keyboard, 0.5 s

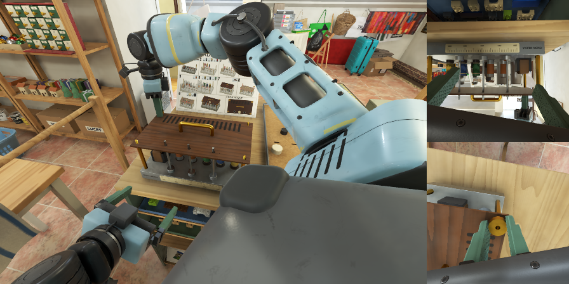R -189 318 552, 0 100 0, -18 0 98, 25. L -148 370 225, 21 45 87, -92 -20 33, 110. Base. Head -55 40. Camera 1325, 0 64 77, 100 0 0

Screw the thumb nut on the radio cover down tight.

R> e4 z14
